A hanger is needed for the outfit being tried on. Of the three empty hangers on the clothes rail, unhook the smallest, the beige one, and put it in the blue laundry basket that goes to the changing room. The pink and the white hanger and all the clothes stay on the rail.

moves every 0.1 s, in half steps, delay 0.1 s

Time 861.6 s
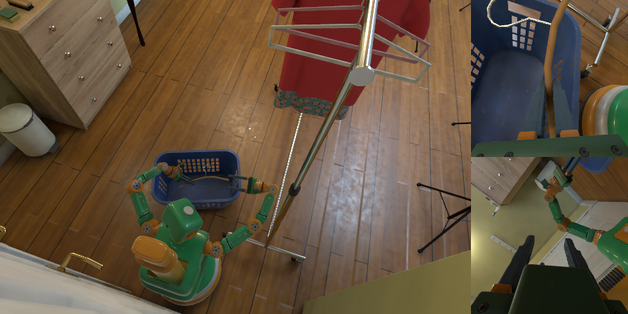C559 R501842414404514524488558420047e535857361 L449913443567574492524468408010e380853408

R500536497e497538503 L499536499e501540501
R499532499e494534505 L500532500e503536500
R497524500e491528508 L501524499e501532499
R499516499e494518505 L500516497e501522499
R497508497e499510501 L499508499
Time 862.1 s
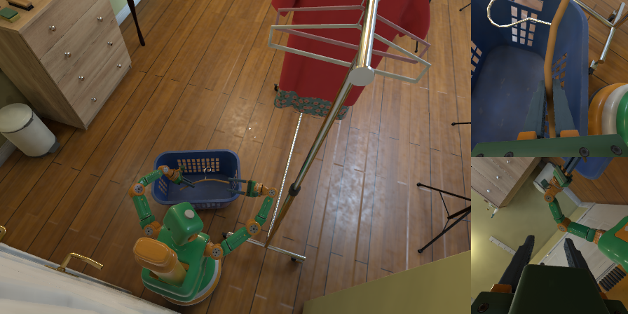C559 R501851414404514524488558420047e534866362 L449921443567574492524468408010e380863408

R499504499
hold
hold
hold
L491524503501500504500
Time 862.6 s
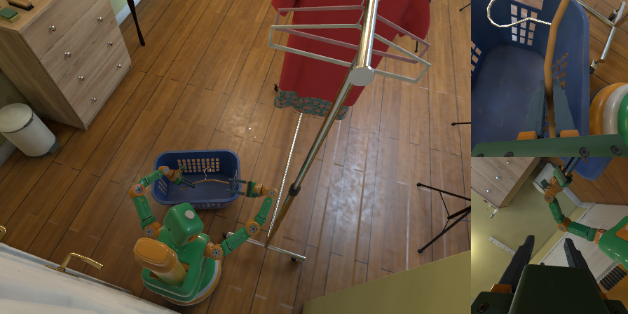C559 R501852414404514524488558420047e534867362 L449922443567574492524468408010e380864408

L483548508503498509500e497526508
R499500499 L473574515502494514500e497538511
L464588520504492519500e498546513
L460596519504492521500e501550513
L460598519504492521500e504550510
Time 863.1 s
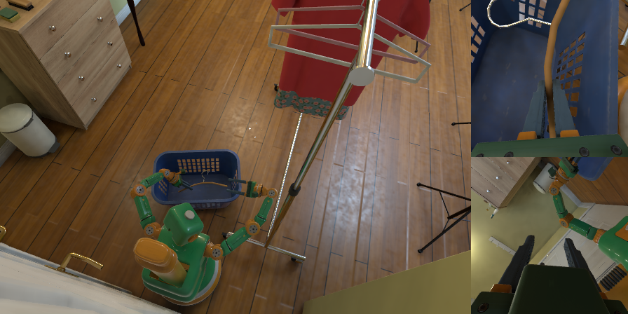C559 R501852414404514524488558420047e534867362 L443939447559581495531472409010e380871410

L460598519506492521500e507550510
Re500500503 L460596519506490521500e510552507
L460596519506490521500
L460598519506490521500
L461598514508490523500
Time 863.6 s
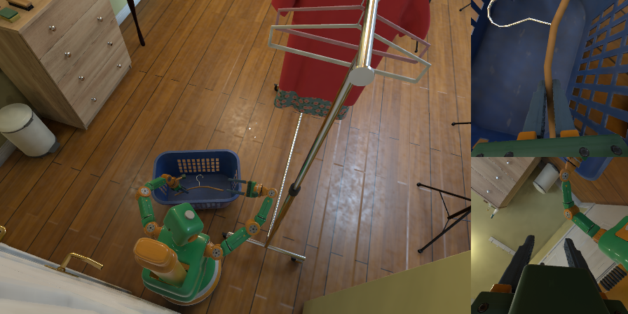C559 R501852414404514524488558420047e534867362 L433965452543590502542482411010e382884413

L464596512509490522500
L470588509509490519500
L479576506508492514500
L489562502507496510500
L496550501
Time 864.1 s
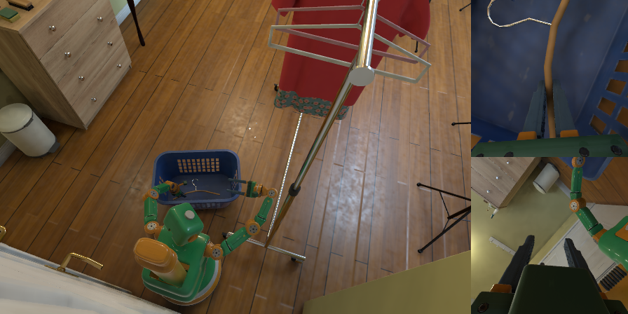C559 R501852414404514524488558420047e534867362 L426988454527596510551495414010e390896414

L499534501
L500520500
hold
hold
hold
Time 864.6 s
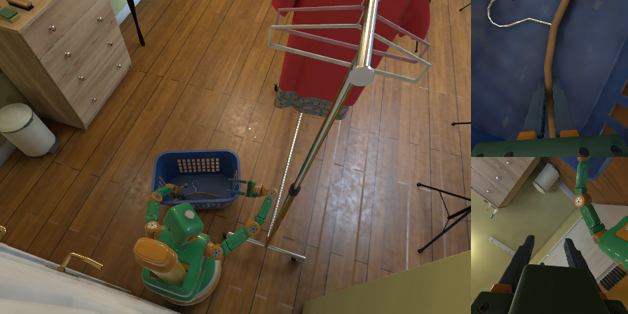C559 R501852414404514524488558420047e534867362 L426995454526596512551497414010e394903412

hold
hold
L501498501
L503498503
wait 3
L499500499500500500534
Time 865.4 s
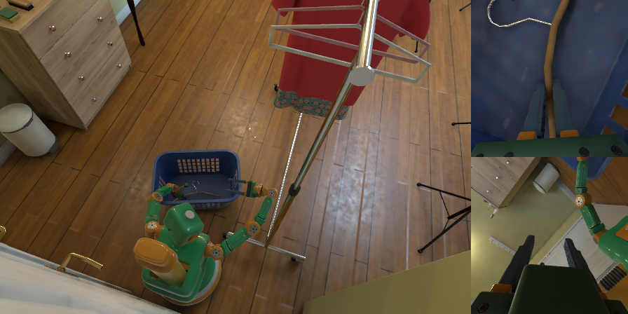C559 R501852414404514524488558420047e534867362 L426995455526596512551496414010e395904412

hold
hold
hold
hold
hold
L500484500
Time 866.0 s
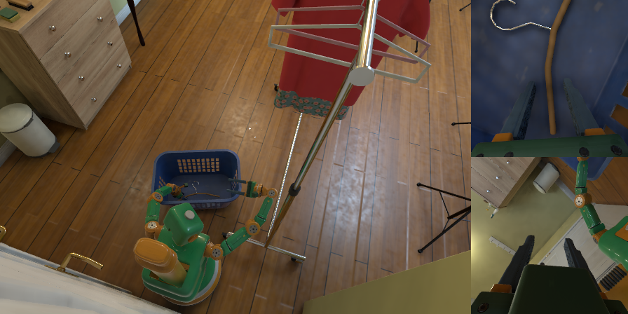C559 R501852414404514524488558420047e534867362 L426995454526596512551496414044e395904412

L501460499
L504432502502500496500e460448507
L508408503503502492500e445444500
L513390507506502486500e441438493
L515386510509502480500e448438489
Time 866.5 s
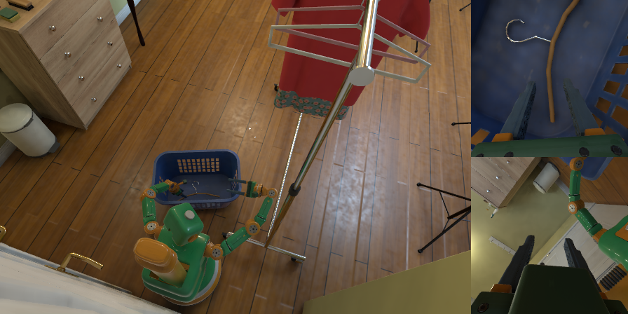C559 R501852414404514524488558420047e534867362 L427976456531594515550497414044e384890413

L517384512509504478500e450448482
L517386512512504478500
L515386510512504478500
L515384510513502479500
L515384510513502479500
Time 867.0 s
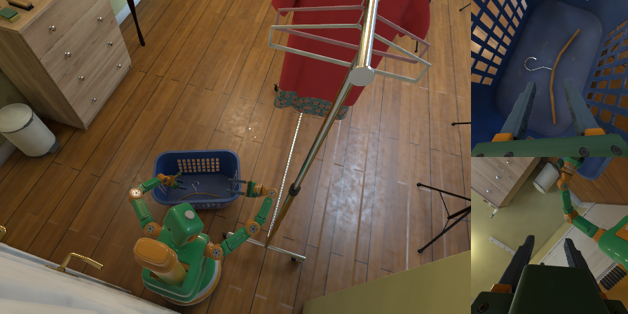C559 R501852414404514524488558420047e534867362 L431946459548584524548497412044e371879406

L515382510513502479500
L513394507512502481500
L510418505510502485500
L507448504507502490500
L503476503
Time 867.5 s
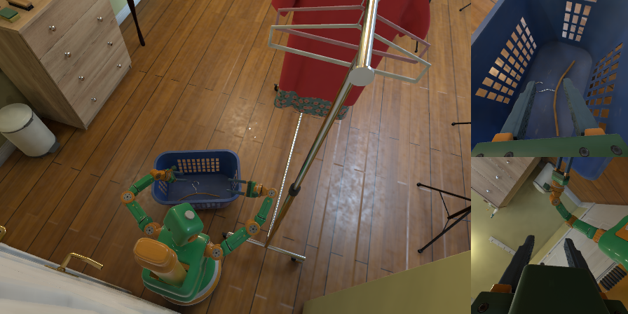C559 R501852414404514524488558420047e534867362 L433923460559575531547499412044e366875402

hold
hold
hold
hold
hold
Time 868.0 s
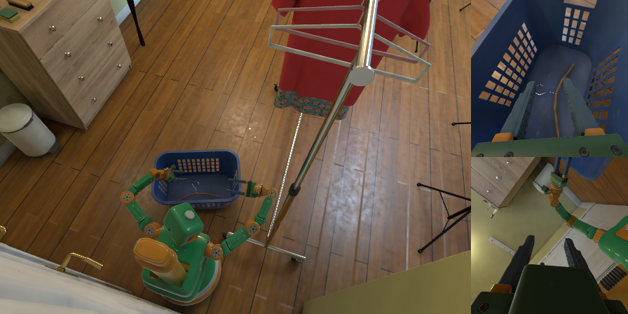C559 R501852414404514524488558420047e534867362 L433922461560574531546499411044e366875402

hold
hold
hold
hold
hold
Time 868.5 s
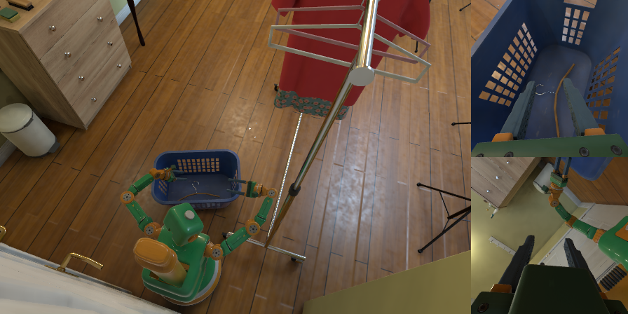C559 R501852414404514524488558420047e534867362 L433922461560574531546499411044e366875402

done
